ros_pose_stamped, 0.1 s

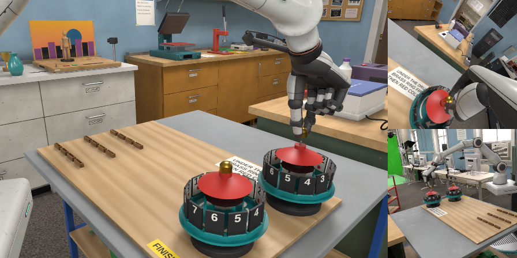R 809 79 216, 0 -2 -100, 91 42 -1, 9, tips 22 44 176, 22 86 178, 9 64 89, -14 61 79, -31 60 72. Base. Camera 335 -515 465, 29 89 -34, 95 -31 2
pose: {position: {x: 0.8086, y: 0.0789, z: 0.2161}, orientation: {x: 0.540, y: 0.842, z: -0.009, w: 0.003}}
gripper: {position: 0.0091}
thumb: {thumb_x: 0.0219, thumb_y: 0.0444, thumb_z: 0.1764}
index: {index_x: 0.0225, index_y: 0.0856, index_z: 0.1782}
middle: {middle_x: 0.0095, middle_y: 0.0639, middle_z: 0.0888}
ring: {ring_x: -0.0140, ring_y: 0.0610, ring_z: 0.0791}
little: {little_x: -0.0313, little_y: 0.0598, little_z: 0.0719}
base: {forward: 0.0000, left: 0.0000, turn_left: 0.000}

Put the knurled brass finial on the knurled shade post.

pose: {position: {x: 0.8095, y: 0.0791, z: 0.2109}, orientation: {x: 0.540, y: 0.842, z: -0.018, w: 0.001}}
gripper: {position: 0.0000}
thumb: {thumb_x: 0.0233, thumb_y: 0.0570, thumb_z: 0.1732}
index: {index_x: 0.0235, index_y: 0.0740, index_z: 0.1747}
middle: {middle_x: 0.0094, middle_y: 0.0637, middle_z: 0.0890}
ring: {ring_x: -0.0142, ring_y: 0.0613, ring_z: 0.0786}
little: {little_x: -0.0305, little_y: 0.0593, little_z: 0.0723}
base: {forward: -0.0002, left: 0.0001, turn_left: 0.000}
